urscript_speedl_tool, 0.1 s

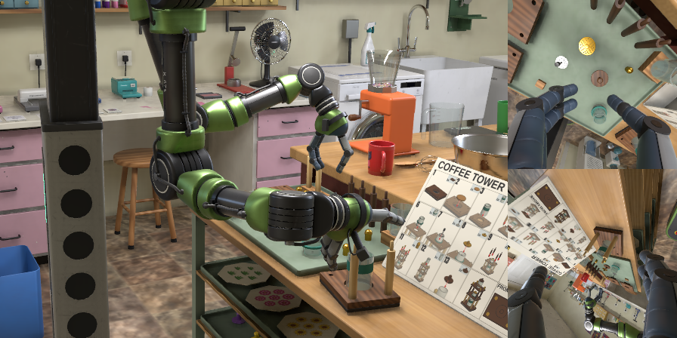R 214 499 1282, 39 62 68, -84 55 -3, 126, tips 0 -75 146, 12 74 147, -12 74 147. L 213 529 1902, 0 100 -1, 84 0 -54, 41, tips 0 30 145, 12 -29 147, -12 -29 146. Base. Camera 725, 1 27 96, 100 -2 0

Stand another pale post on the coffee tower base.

speedl(in_tool([0.000, 0.000, 0.000, 0.00, 0.00, 0.00]), a=5) # right
rq_move(0) # right
set_thumb([0.000, 0.000, 0.000]) # right
set_index([0.000, 0.000, 0.000]) # right
set_middle([0.000, 0.000, 0.000]) # right
speedl(in_tool([0.192, -0.096, 0.002, 0.00, 0.00, -0.31]), a=5) # left
rq_move(171) # left
set_thumb([0.000, 0.000, 0.000]) # left
set_index([0.000, 0.000, 0.000]) # left
set_middle([0.000, 0.000, 0.000]) # left
set_base([0.000, 0.000, 0.00])
